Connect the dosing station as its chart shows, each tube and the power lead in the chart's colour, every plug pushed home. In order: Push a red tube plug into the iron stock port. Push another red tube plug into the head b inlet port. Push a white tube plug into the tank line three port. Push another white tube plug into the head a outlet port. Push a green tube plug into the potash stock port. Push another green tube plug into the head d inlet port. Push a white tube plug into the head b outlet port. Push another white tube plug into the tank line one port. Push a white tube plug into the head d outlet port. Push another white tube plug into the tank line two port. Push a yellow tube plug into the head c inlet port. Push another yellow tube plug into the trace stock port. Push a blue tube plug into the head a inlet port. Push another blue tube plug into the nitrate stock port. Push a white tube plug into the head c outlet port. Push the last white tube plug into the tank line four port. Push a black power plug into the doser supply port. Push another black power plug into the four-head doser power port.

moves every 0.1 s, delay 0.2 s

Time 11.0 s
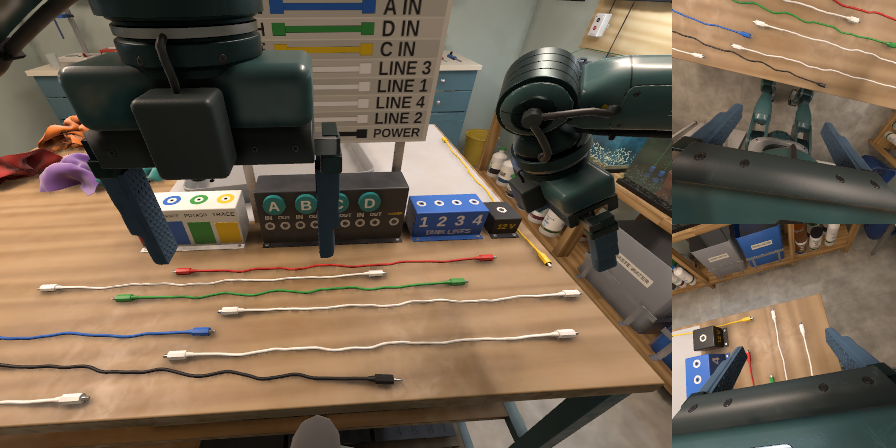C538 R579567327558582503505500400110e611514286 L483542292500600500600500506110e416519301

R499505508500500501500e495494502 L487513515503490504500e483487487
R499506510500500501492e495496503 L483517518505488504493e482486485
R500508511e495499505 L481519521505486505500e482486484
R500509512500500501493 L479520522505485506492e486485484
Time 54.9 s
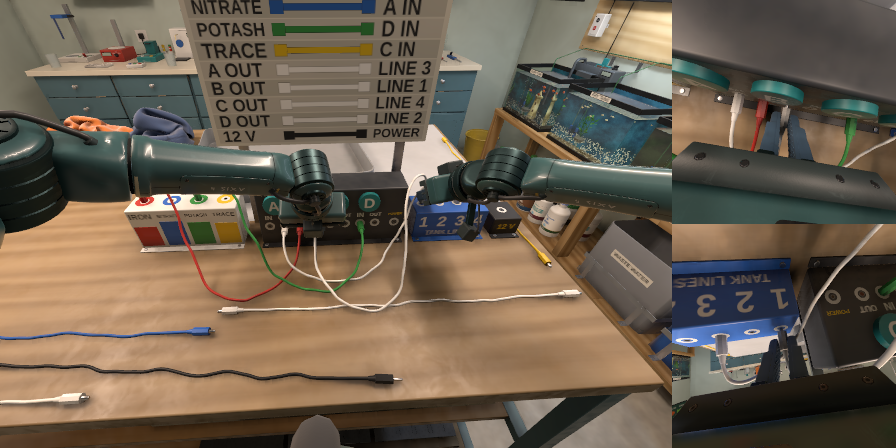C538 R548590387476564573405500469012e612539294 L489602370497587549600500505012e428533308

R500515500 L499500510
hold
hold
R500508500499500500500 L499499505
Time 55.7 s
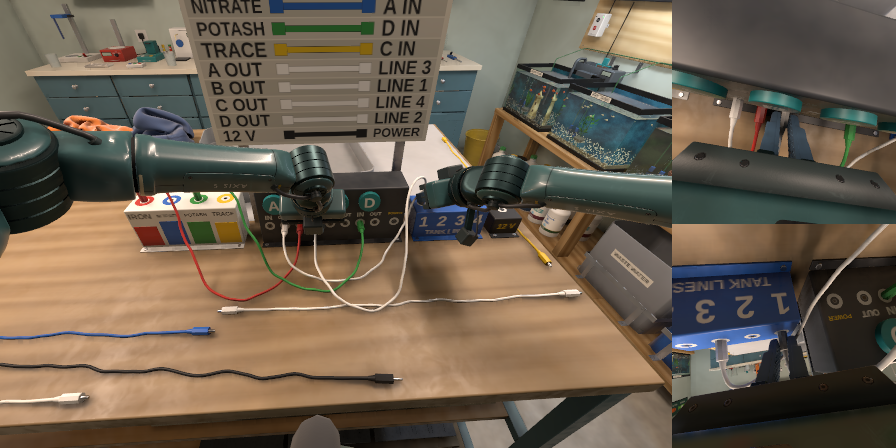C538 R548591387476562574405500469012e612540293 L489601371497587549600500505012e428533308

hold
hold
R501498499 L500499499
R503493493 L500491495
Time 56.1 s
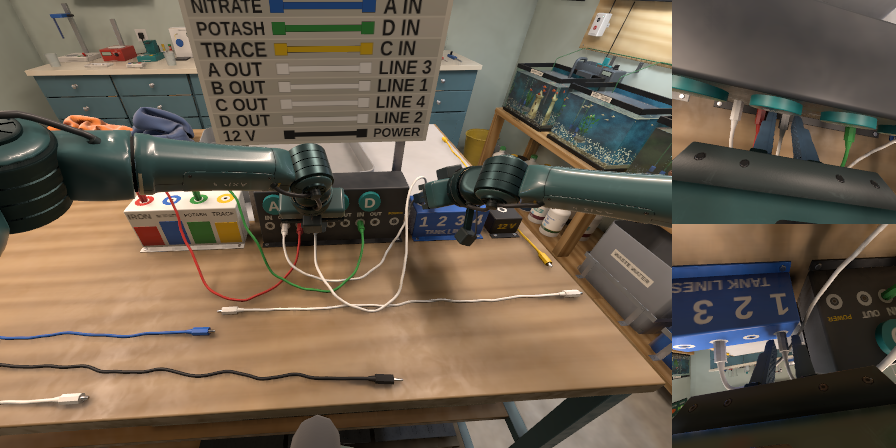C538 R548592387476562574405500469022e612541293 L489601371497587549600500505022e428533307

R505487484 L500482489
R506479474 L501472483
R506474468 L501465480
R505470464e519489474 L501462477
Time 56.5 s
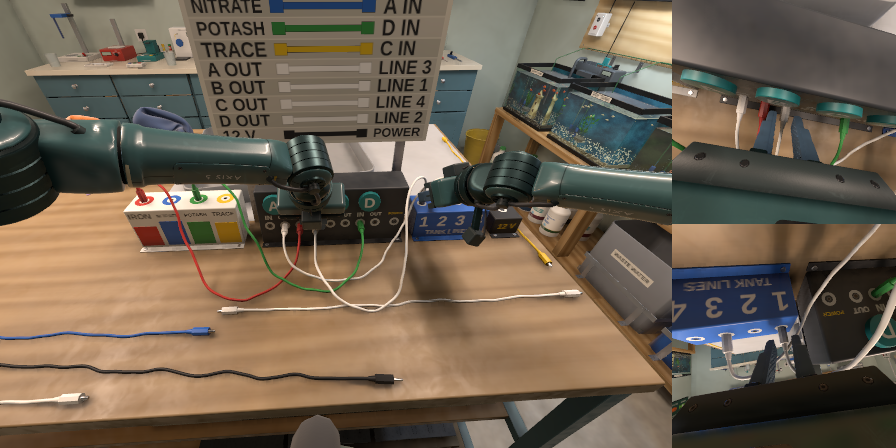C538 R550584378476562574405500469022e617539288 L489591365498587549600500505022e426528306

R505469461500499499500e517487473 L500460475500499500500
R508474461497497495500e515490474 L497465475500494500500
R513483465493494491500 L493474477500490500500
R515493475491492489500 L490487483500487500500
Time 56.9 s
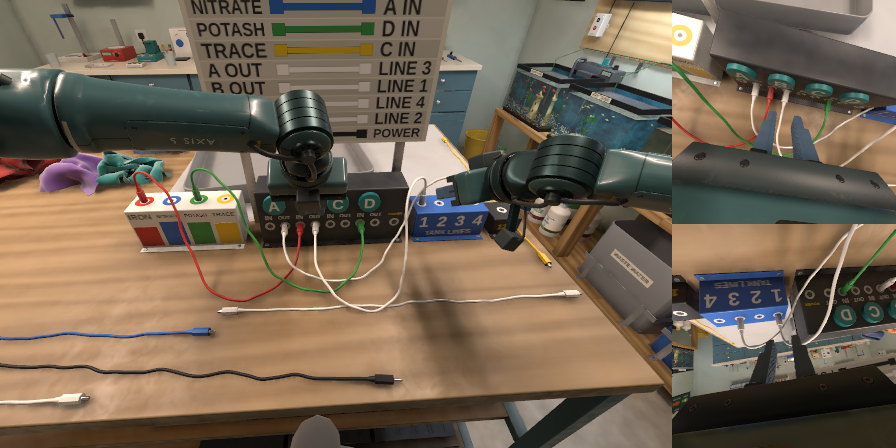C538 R554572361477565572406504466022e624535276 L488576355495587549599500511022e422518302

R516501485491491487500 L489497489500486500500
R517506491491490487500 L488503492499485501500
R517507492490490487500 L488505493499485501500
R518507492490491487500 L489505493500485500500
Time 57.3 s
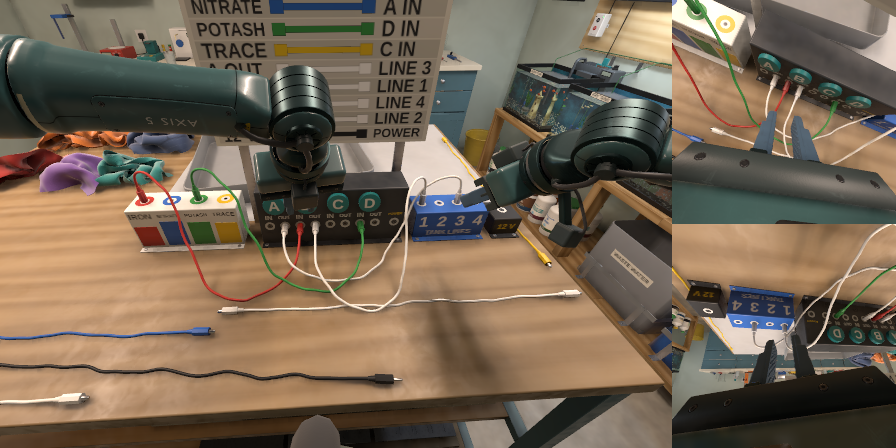C538 R560572355481577561413515454022e627533271 L484574350485587547596500529022e422515301

R517507492491491487500 L489506492500486500500
R517507492491491487500 L488506492500486500500
R518507493491491486500 L488506492500485500500
R518507493491491486500 L488505492500485500500
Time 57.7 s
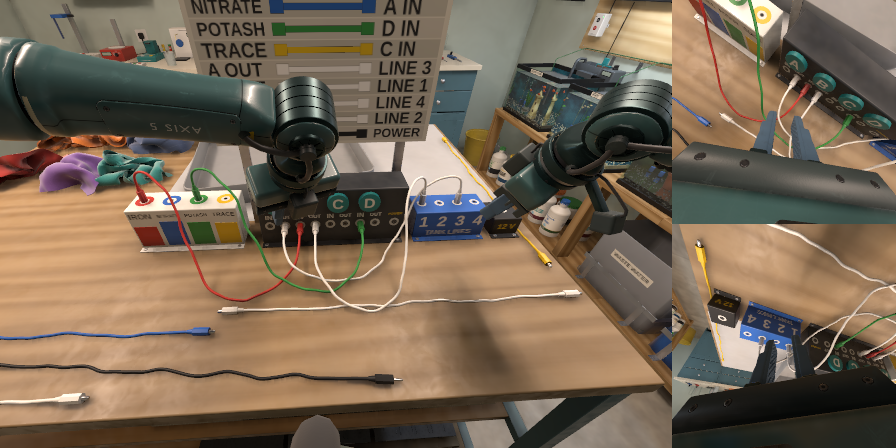C538 R568576352489588547424523439022e626532272 L479576346475587543587500550022e422515301

R518507493491491487500 L488505492500485500500
R518507492491491487500 L488505492500486501500
R518506492491491487500e496493504 L488506492500486501500e502498500
R518506493491491487500 L489506492500485500500
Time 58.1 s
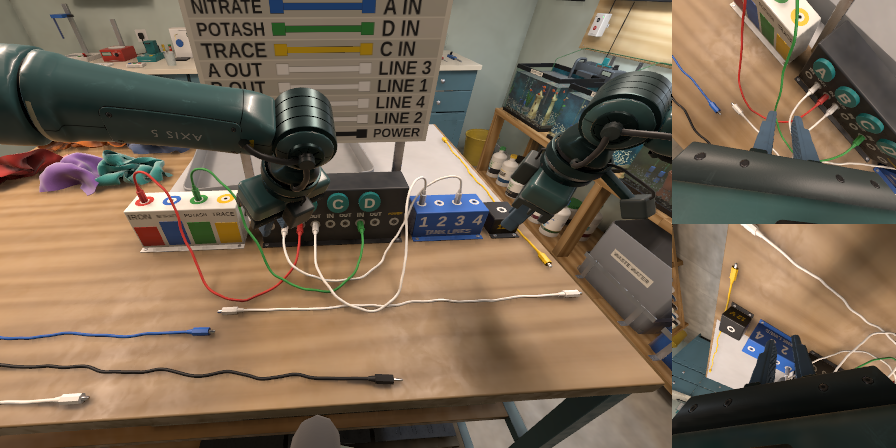C538 R576579348502594534439528426022e625531274 L474579343466587536573500568022e422515301

R518506493491491487500 L489505492500485500500
R519507492491491486500 L488506492500485500500
R519506493491491487500 L488506492500486500500
R518506493491490487500 L489506491500486500500
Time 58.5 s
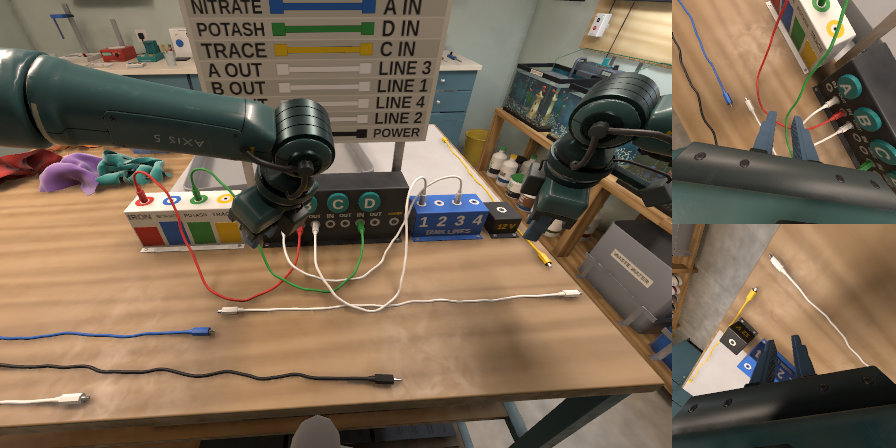C538 R584582345518596522457528414022e623528276 L469581339459587528555500583022e422516301

R518507493491491487500 L489507491500485500500
R519507493491491487500 L489508491500485500500
R519508493491491487500 L489509491500485500500
R518509494491491486500 L489510492500486500500
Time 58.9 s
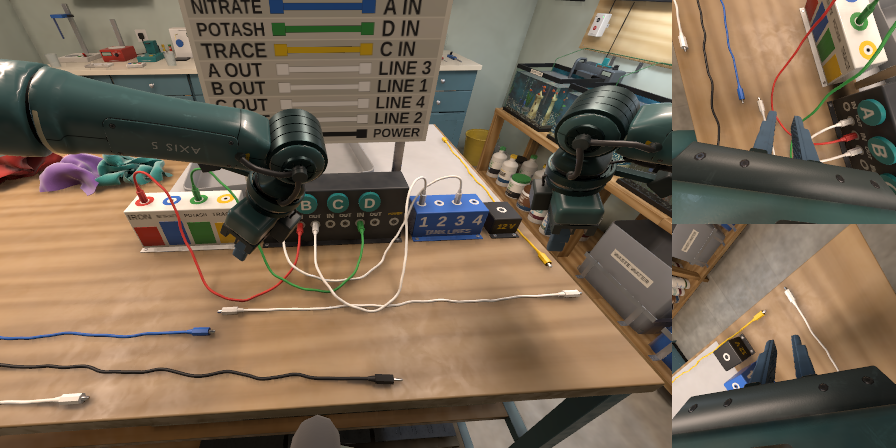C538 R592585342534593512475522406022e622528278 L464584335453587518535500594022e420517301

R518511494491491486500 L489512492500486500500
R518514494491491487500 L489516491500485500500
R518517494492491488500 L490519492500486500500
R516519495493492489500 L491521493500488500500
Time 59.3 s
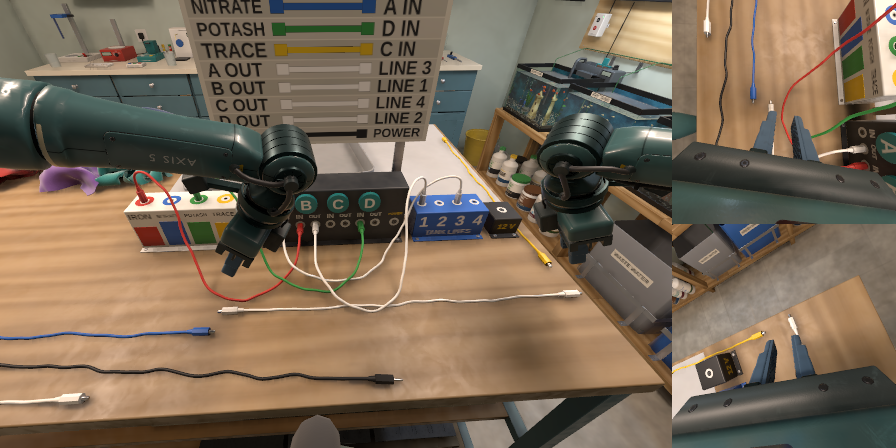C538 R600590339552585506492511401022e621529280 L459590331451587507513500599022e418521302

R512520496494493491500e496501506 L493521494500490500500
R509516497495495493500e496501506 L495517496500492500500
R507511498497497495500 L497511497500495500500
L498506499
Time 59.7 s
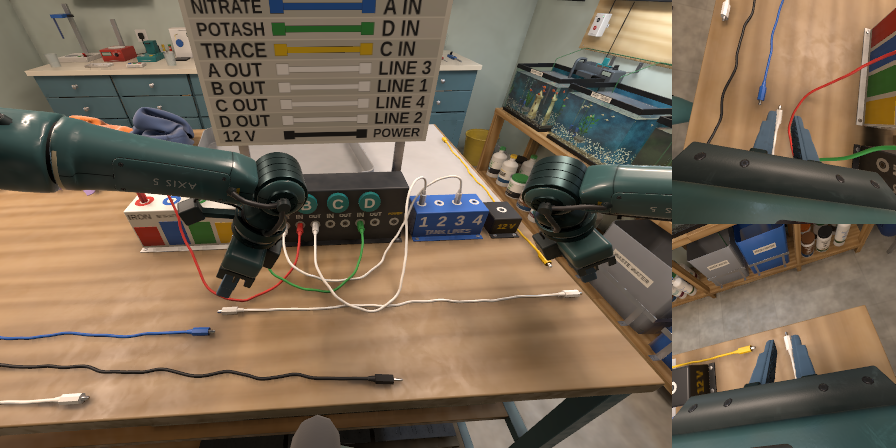C538 R606598337563578504504502400022e620530282 L455599329450587499497500600022e417526303

R501502500
L500500500500500500500
hold
hold
R499510501500499500500 L501510500500501500500
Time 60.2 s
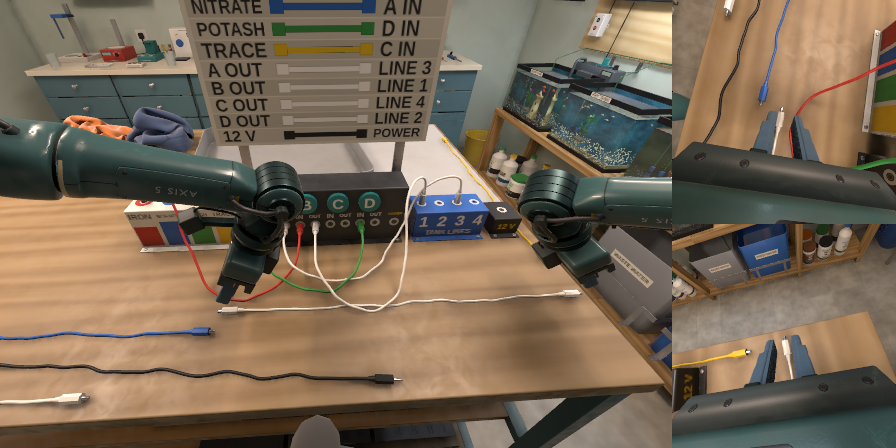C538 R607600337565576504505501400022e620531283 L455600328450587498495500600022e417527303

R499520503 L501520500499502500500
R499522503500499500500 L501522500
R499519502 L501519499500501500500
R500516500e500510502 L500516500
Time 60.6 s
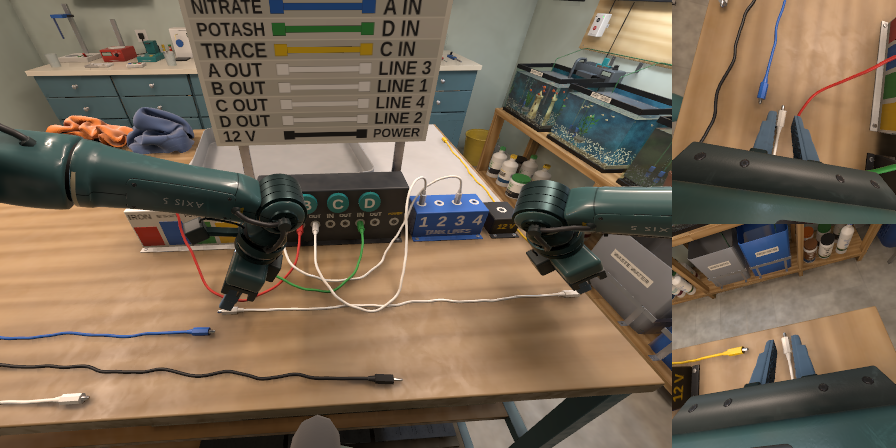C539 R606607338565576505507501400022e618533285 L455608328450587498497501600022e418530304

R500512500e501511501 L500513500
R500507500 L500507500
hold
hold
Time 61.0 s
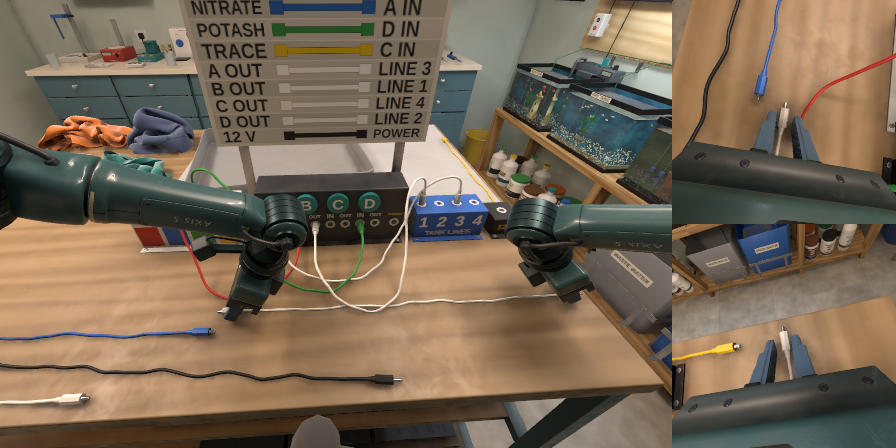C538 R606612338564576505507501400022e618538286 L455613328450586499497500600022e419534305

R500500500500500500478 L500502500499500500478
hold
hold
hold
